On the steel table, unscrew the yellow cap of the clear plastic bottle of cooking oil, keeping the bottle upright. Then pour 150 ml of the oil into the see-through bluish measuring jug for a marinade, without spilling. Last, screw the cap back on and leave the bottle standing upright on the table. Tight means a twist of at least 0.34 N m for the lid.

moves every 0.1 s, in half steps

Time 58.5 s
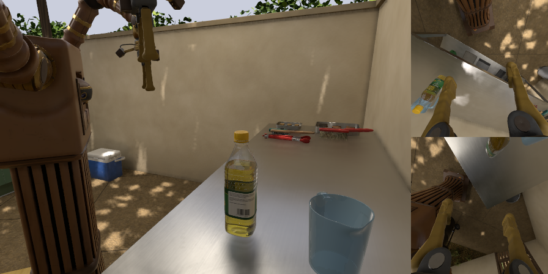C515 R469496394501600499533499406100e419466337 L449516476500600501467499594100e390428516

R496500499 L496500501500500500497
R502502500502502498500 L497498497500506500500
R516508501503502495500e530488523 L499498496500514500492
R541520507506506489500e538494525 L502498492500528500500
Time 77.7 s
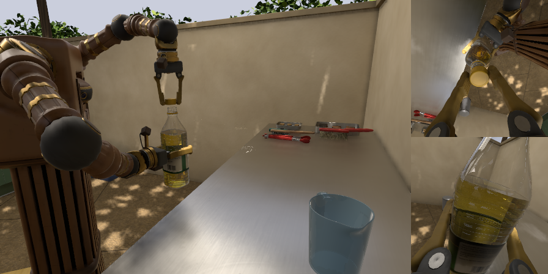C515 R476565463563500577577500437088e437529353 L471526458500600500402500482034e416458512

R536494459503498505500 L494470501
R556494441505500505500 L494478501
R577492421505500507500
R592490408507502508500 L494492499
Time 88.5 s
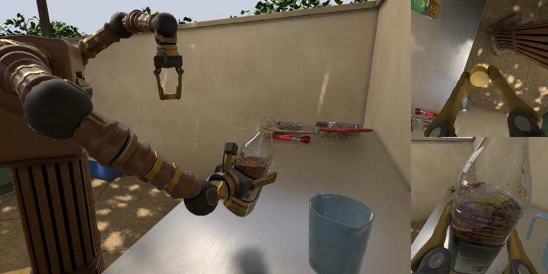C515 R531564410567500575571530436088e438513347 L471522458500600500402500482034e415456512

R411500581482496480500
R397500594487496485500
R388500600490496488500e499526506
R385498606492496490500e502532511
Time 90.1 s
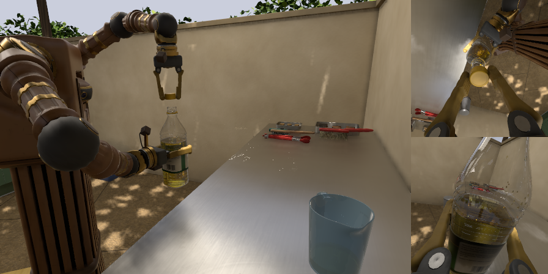C515 R475565463562500578578501438088e436529352 L470522458500600500402500482034e415456512

R496496501500500500500
hold
hold
R496496499 L494500499
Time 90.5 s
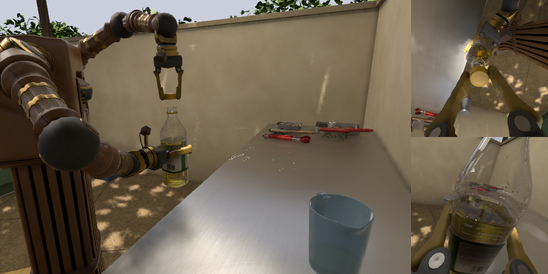C515 R475565463563500578578501437088e436529353 L470522458500600500402500482034e415456512

L494504499
L495510497
L497516497
L497518497
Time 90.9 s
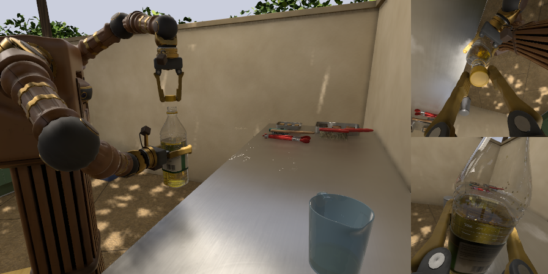C515 R475565463563500578578501437088e436529353 L471524458500600500402500481034e415456511

L498518498
L497514497
L497510497e519540496
L494504499e517538498
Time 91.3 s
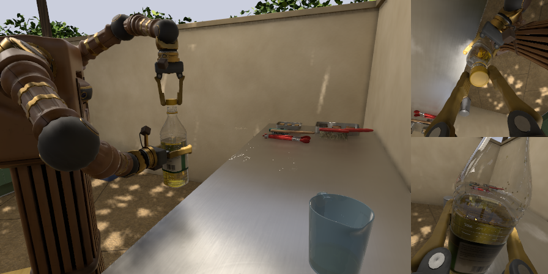C515 R475565463563500578578501437088e436529353 L471527457500600500402500482034e416458511

hold
hold
hold
hold
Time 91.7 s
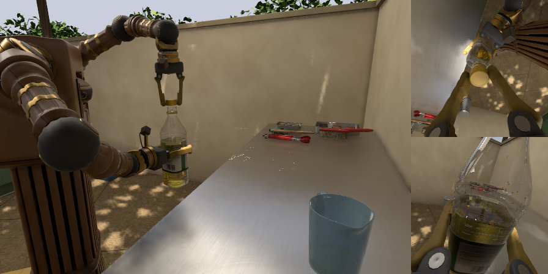C515 R475565463563500578578501437088e436529352 L471527457500600500402500482034e416459511

hold
L494500501
L493504503
L493508503
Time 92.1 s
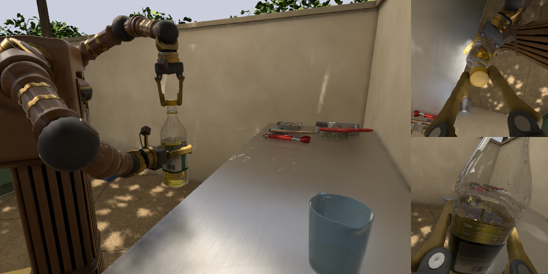C515 R475565463563500578578501437088e436529352 L471528458500600500402500482034e416459511

L496510501
L496512501
L496512499
L494514499
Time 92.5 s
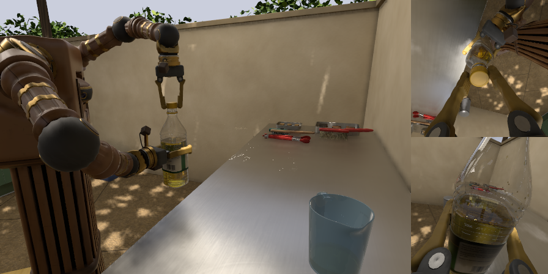C515 R475565463563500578578501437088e436529352 L471530458500600500402500481034e417460512

L494512499
L494512499
L494512501
L494512499
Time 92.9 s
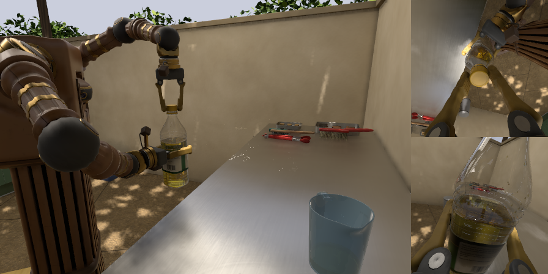C515 R475565463563500578578501437088e436529352 L471532458500600500402500482034e417461511

R496494499500500502500 L494498501500500500500
L494496501500500498500
hold
hold
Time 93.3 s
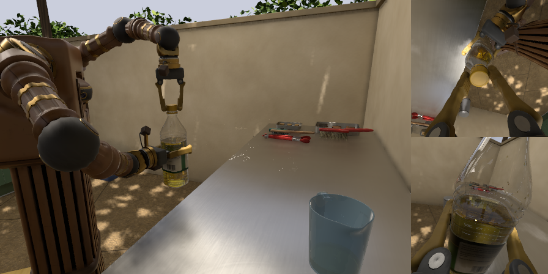C515 R475565463563500578578501437088e436529352 L471532458500600500402500482034e417460511

hold
hold
L494500499498526498500
L494500499498556498500
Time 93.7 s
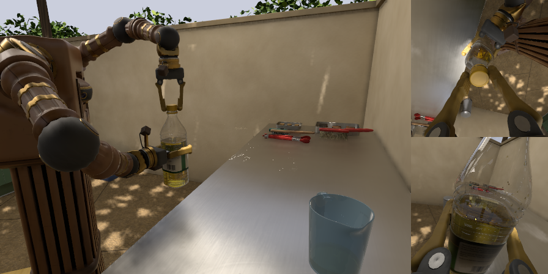C515 R476565463563500578578501437088e436529352 L471532458500600500401500488034e417460511

L494500499500592498500e519544506
L494502499500614498500e521548509
R496496499 L494502501500626498500e521550509
R496496499500500502500 L494502501498630498500e519548508
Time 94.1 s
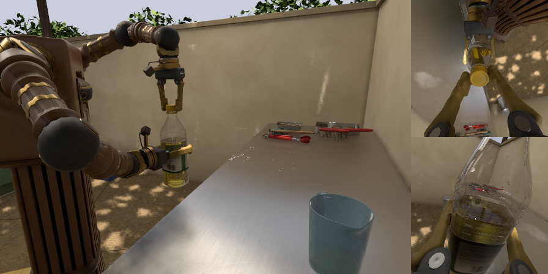C515 R476565463563500578578500437088e436529353 L471532458500600500413500550034e419463513

L494502501498632498500e517546506
L494500501500632498500e518546504
L494500501500634498500e518544502
L494502501500634498500e516544501
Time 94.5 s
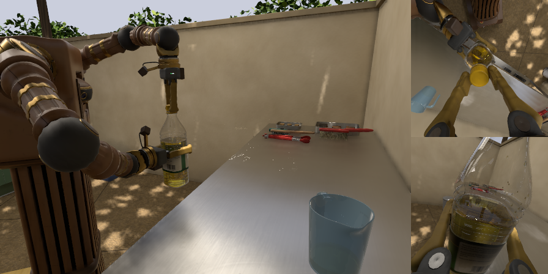C515 R476565463563500578578500437088e436529352 L471532458500600500472500596034e420467515

L494502501500634498500e514542501
L494502501500632498500e515542499
L494502501500632498500e513540499
L493502503500632498500e513538499
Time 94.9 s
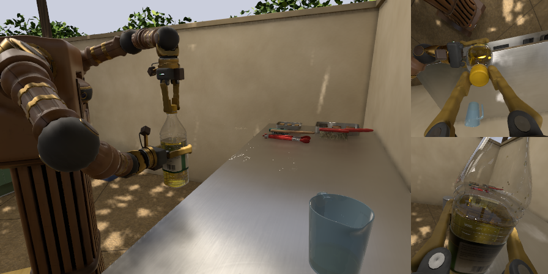C515 R476565463563500578578500437088e436529352 L471532457500600500547500588034e421470516

L493502503500634500500e511538498
L493502503500634498500e511536496
L494502501500632498500e510536494
L494502501500632498500e510536494
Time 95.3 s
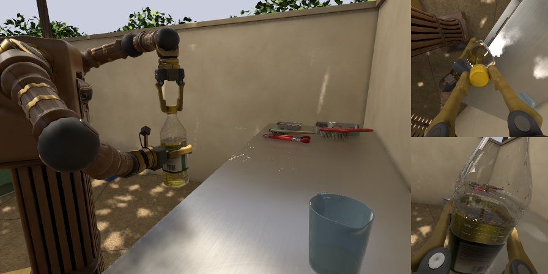C515 R476565463563500578578500437088e436529352 L471532458500600500595500531034e422473517

L493500503500632498500e511534494
L495500503500634498500e509532496
L495502503500632498500e509530496
L495502503500632498500e508530493
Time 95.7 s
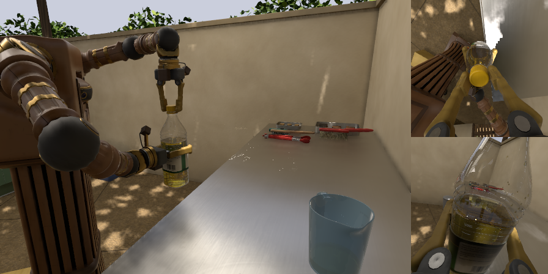C515 R476565463563501578578500437088e436529353 L471532458500600500590500457034e423476517

L494502501500622498500e506528493
L494502501500612498500e506528493
L494500501500594498500
L495500503500580498500
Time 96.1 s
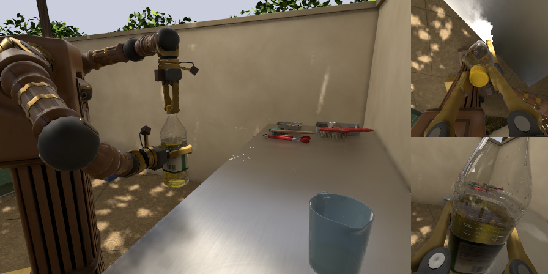C515 R476565463563501578578500437088e436529352 L471532458500600500548500412034e423477518

L495502503500562498500
L495502503500548498500
L494502501500532498500
L494500501
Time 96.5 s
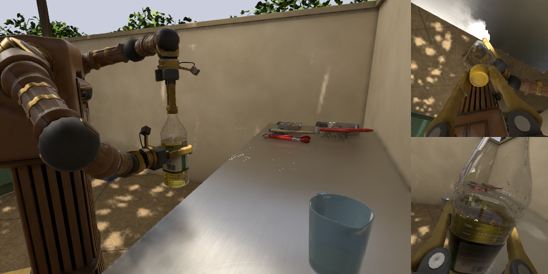C515 R476565463564501577577500436088e436529353 L471533458500600499525499403034e423478518

hold
hold
hold
L494498501500500500500
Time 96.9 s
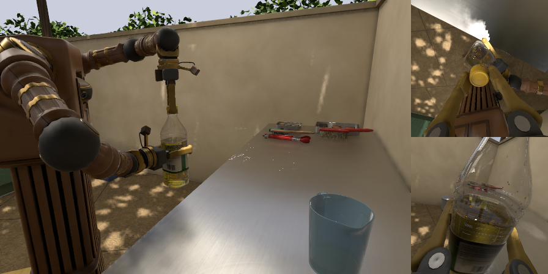C515 R476565463564501576576500436088e436529353 L471532457500600499524499403034e423477518

hold
hold
hold
L494498501500500500500
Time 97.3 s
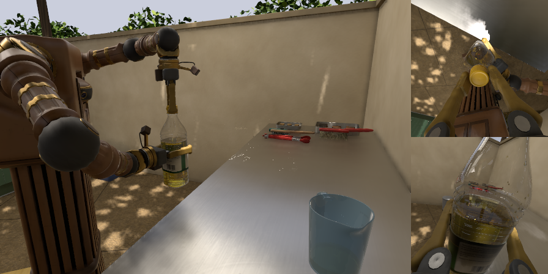C515 R476565463564501577577501436088e436529353 L471532458500600499525500403034e423477518

hold
hold
hold
L494498501500502500528
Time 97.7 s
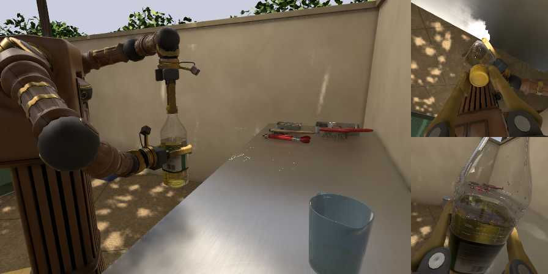C515 R476565463563501577577501437088e436529353 L471532458500600499526500403034e423477518

hold
hold
hold
hold
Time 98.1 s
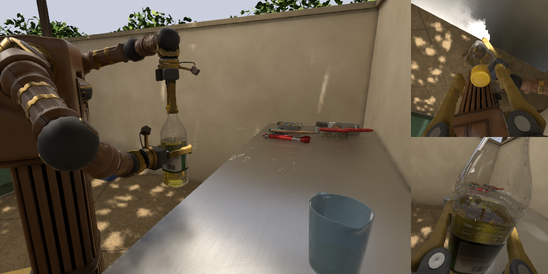C515 R476565463563500578578501437088e436529352 L471532458499600499525500403063e423477518

hold
hold
hold
hold
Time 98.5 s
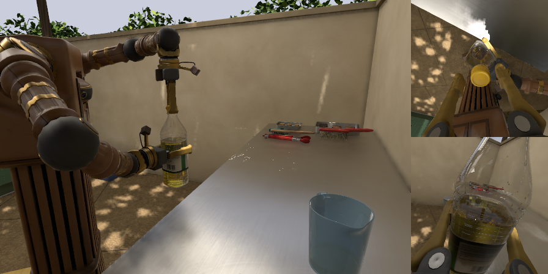C515 R476565463563500578578501437088e436529352 L471532458499600499525500403063e423477518

L494492501500504498500
L494480501500506498500
L494460501500506498500
R498496498 L492442498
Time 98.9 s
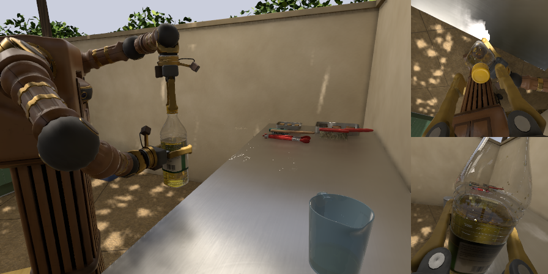C515 R476565463563500578578501437088e436529352 L471529458500600500522500403063e423476518

R506496489500498500500 L492432498
R517496477500496500500 L492432498
R536496457500494500500 L492446498
R555498436498490500500 L492462500e502504482
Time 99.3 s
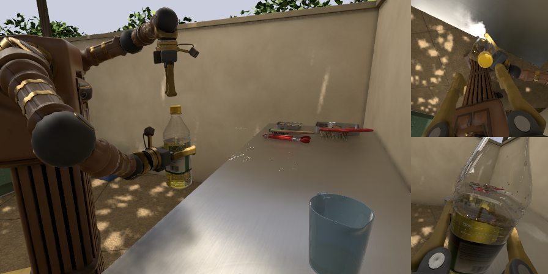C515 R480565459561500579579502439088e436526350 L471518458500600500522500402063e421470516

R574498416498488500500 L492478500
R587500402498486500500 L494490501
R593502395498486500500
R594500392498486500500
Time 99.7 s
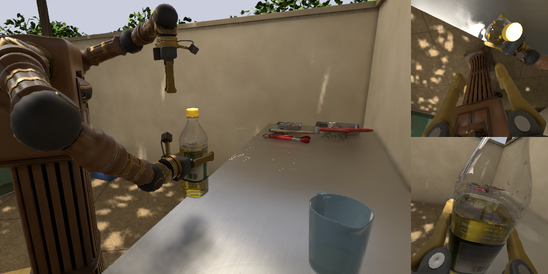C515 R495565443554499584584501446088e433517345 L471516458500600500522500402063e421469516

R595498394500486500500e523484515
R595496396500486500500
R592498397500486500500
R587500400500486500500
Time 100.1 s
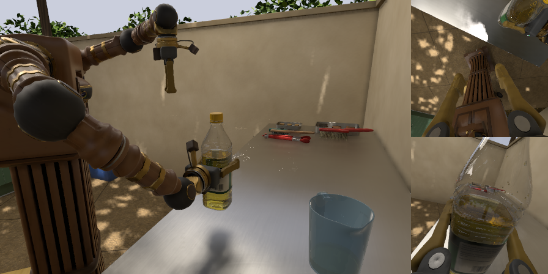C515 R512566425546499589589501454088e435513345 L471517458500600500522500402063e421469516

R579506411498488500500
R565510426498490500500
R544516448500494500500
R525522469500496500500
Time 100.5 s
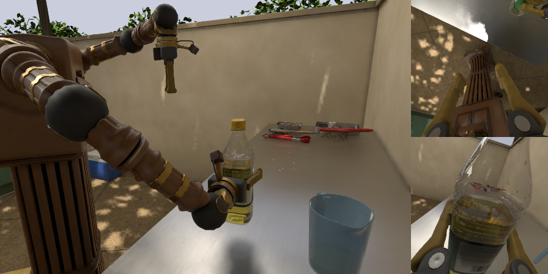C515 R523569412540499592592501460088e442515352 L471517458500600500522500402063e421469516

R509522486
R501518496
hold
hold
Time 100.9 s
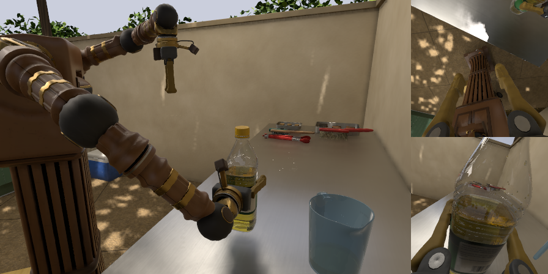C515 R525573411540499592592501460088e444520356 L471517458500600500522500402063e421469516

hold
R492494500
R492496500498502500500
R494502501496504499500
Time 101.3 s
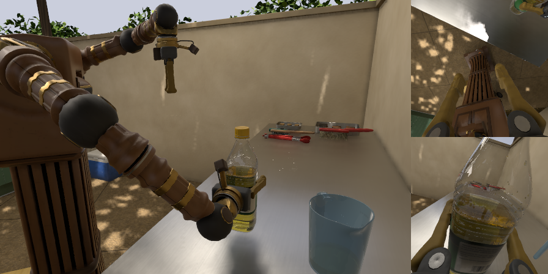C515 R524573411540499591591501460088e444520356 L471517458500600500522500402063e421469516

R494506501496506499500
R494508501
R492508500
R492508500498500500500
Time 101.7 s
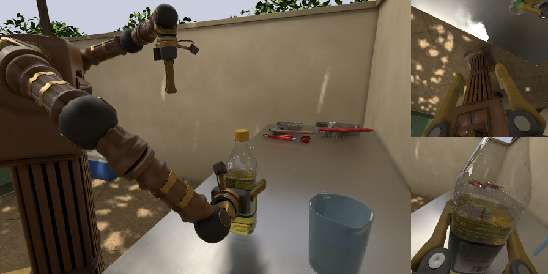C515 R525575411543500591591500457088e444520356 L471517458500600500522500402063e421469516

R492508500
R491510502e515538542
R492494500e515520534
Re515518532
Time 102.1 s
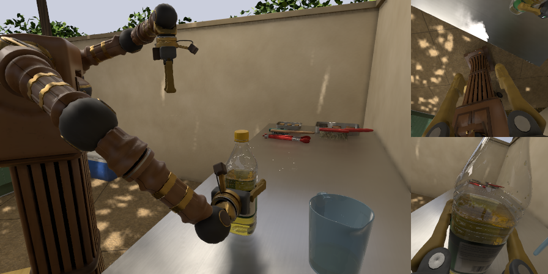C515 R525575411542500591591500458088e444521357 L471516458500600500522500402063e421469516

hold
hold
hold
L492498500
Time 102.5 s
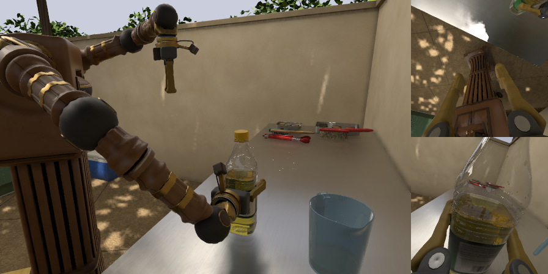C515 R525575411542500591591500458088e444521357 L471517458500600500522500402063e421469516

R494496501500500500514
hold
hold
hold
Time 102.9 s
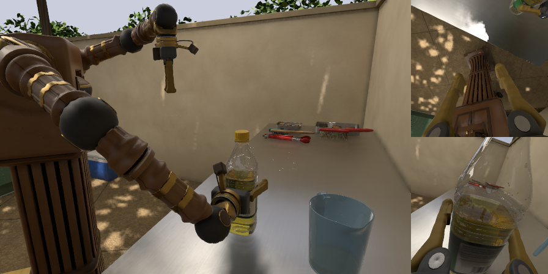C515 R525575411542500591591500458100e444521357 L471516458500600500522500402063e421469517

R492498498
R490496492
R484494480
R478492462
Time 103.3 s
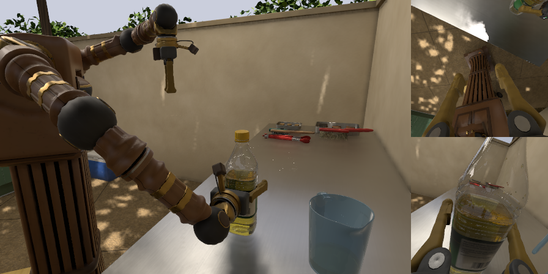C515 R524575410542500591591500458100e443521356 L471516458500600500522500402063e421469517

R469488444
R461484426
R455478416
R454472412
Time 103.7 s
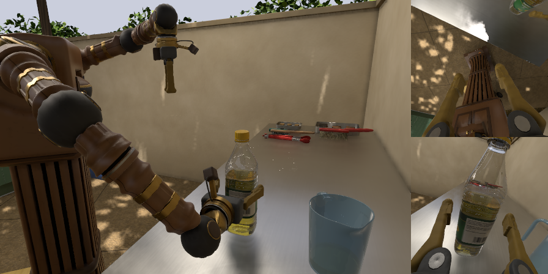C515 R518573397542500591591500458100e439518350 L471516458500600500522500402063e421469517

R456472419
R464476439
R474482459
R484488478
